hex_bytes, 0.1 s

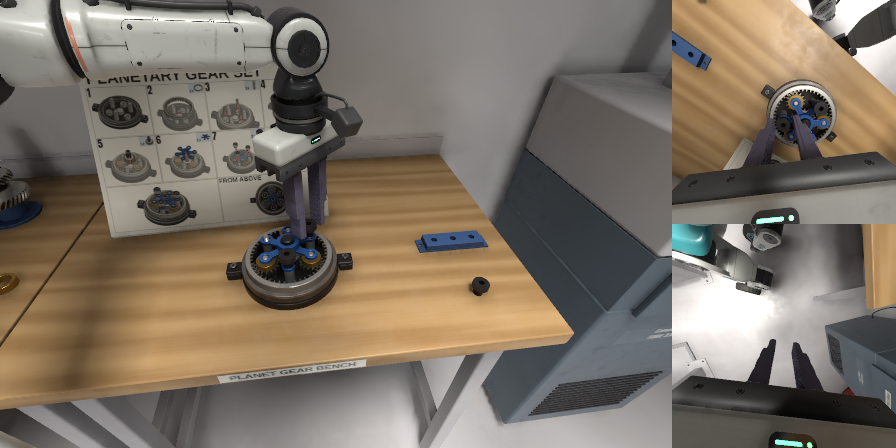R 376 305 12, 0 100 0, 28 0 96, 30. L -45 335 399, 0 100 0, -63 0 -78, 33. Base. Head 22 40. Camera 1273, 0 65 76, 100 0 0

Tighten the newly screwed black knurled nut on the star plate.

800800800800800800C3780080080080480655FBC1800800800800800
